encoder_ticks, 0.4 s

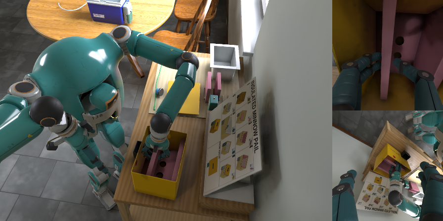R joints 96 75 -42 103 117 -103 -99, 404 -206 1223, 11 29 -95, -94 35 0, 126, tips 0 -75 146, 12 74 147, -12 74 147. L joints 96 36 -78 90 -81 83 103, 435 8 950, -10 -6 -99, 86 50 -12, 24, tips 0 21 146, 12 -20 147, -12 -20 147. Torso joints 482. Base. Camera 856 -391 1942, -43 47 -77, 74 67 0
3136,2907,1567,3225,3381,881,919,126,0,-75,146,12,74,147,-12,74,147,3136,2455,1158,3072,1131,2995,3220,24,0,21,146,12,-20,147,-12,-20,147,482,0,0,2048

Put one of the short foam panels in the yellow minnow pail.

3136,2907,1567,3225,3381,881,919,126,0,-75,146,12,74,147,-12,74,147,3173,2470,1183,3063,1169,3035,3212,34,0,26,146,12,-25,147,-12,-25,147,482,0,0,2048
